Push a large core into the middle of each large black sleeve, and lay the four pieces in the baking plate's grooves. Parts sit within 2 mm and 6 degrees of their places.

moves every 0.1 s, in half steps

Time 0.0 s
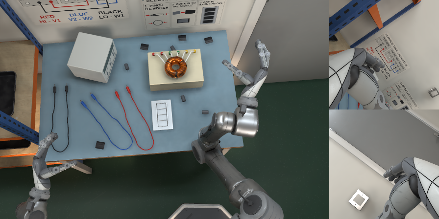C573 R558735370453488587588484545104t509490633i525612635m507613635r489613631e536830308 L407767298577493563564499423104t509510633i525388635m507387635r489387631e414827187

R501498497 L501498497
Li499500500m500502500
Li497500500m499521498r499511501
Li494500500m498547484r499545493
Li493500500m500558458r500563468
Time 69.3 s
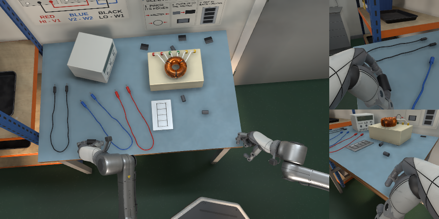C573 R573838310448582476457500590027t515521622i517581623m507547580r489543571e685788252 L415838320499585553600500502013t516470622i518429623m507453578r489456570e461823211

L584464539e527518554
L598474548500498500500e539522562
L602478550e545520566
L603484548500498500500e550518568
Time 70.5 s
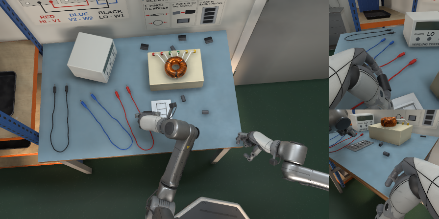C573 R573838310448582476457500590027t515521622i517581623m507547580r489543571e685788252 L477834351496585553600501506012t516470622i518429623m507453579r489456570e488829247

L582516539502500499500e550496542
L564512529e542494532
L545508520e530494524
L524504511499500498500e516496517
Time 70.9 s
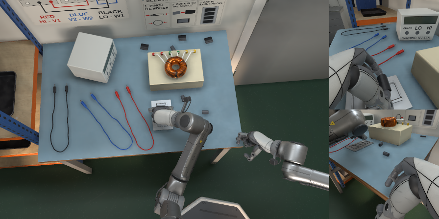C573 R573838310448582476457500590027t515521622i517581623m507547580r489543571e685788252 L489836357496585553600501507012t516470622i518429623m507453579r489456570e496828253

hold
hold
hold
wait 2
L499500498
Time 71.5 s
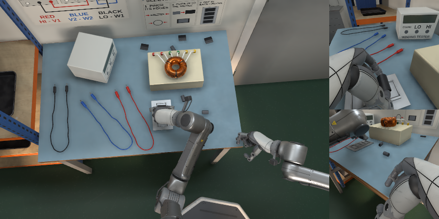C573 R573838310448582476457500590027t515521622i517581623m507547580r489543571e685788252 L490837357496585553600500507012t516470622i518429623m507453579r489456570e497828254

hold
hold
hold
L470486486496500495500
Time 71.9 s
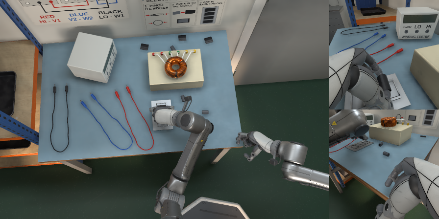C573 R573838310448582476457500590027t515521622i517581623m507547580r489543571e685788252 L490837357496585553600500507012t516470622i518429623m507453579r489456570e497828254

L442472475490500491500
L422464465486502488500
L415464462485502489500e453494502
L409466460487502490500e446492501
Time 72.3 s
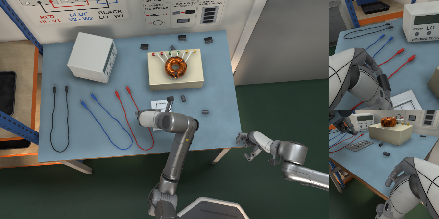C573 R573838310448582476457500590027t515521622i517581623m507547580r489543571e685788252 L474830350504590544600493506012t516470622i518429623m507453579r489456570e490828253

L409470458490500491500e446492497
L408478456491500493500e449494487
L410484456492502497500e448494479
L409490454497502497500e449494467
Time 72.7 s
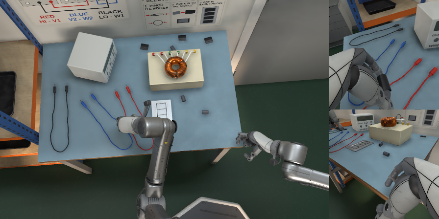C573 R573838310448582476457500590027t515521622i517581623m507547580r489543571e685788252 L455826341509592539599488505012t516470622i518429623m507453579r489456570e479826250

L410496451e452496457
L410504451502500504500e455498445
L412510450504502505500e458498437
L414518451508502508500e464498426
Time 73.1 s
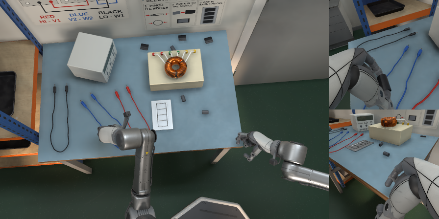C573 R573838310448582476457500590027t515521622i517581623m507547580r489543571e685788252 L436828331509591540599489504012t516470622i518429623m507453579r489456570e469826239

L418524450510500509500e473498416
L420532449514500512500
L423538450516500513500
L433546454516500513500
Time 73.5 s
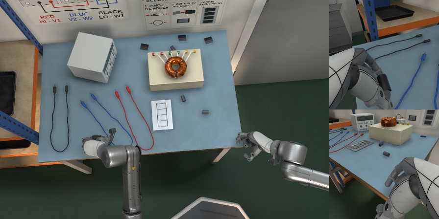C573 R573838310448582476457500590027t515521622i517581623m507547580r489543571e685788252 L419835322502587548600496502012t516470622i518429623m507453579r489456570e465825221

L448548463515500511500
L471546478
L490538491504500505500
L501524497
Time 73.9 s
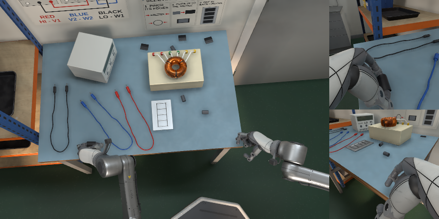C573 R573838310448582476457500590027t515521622i517581623m507547580r489543571e685788252 L413844318499585553600500502012t516470622i518429623m507453579r489456570e467825211

hold
L502498499
hold
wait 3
L504496498
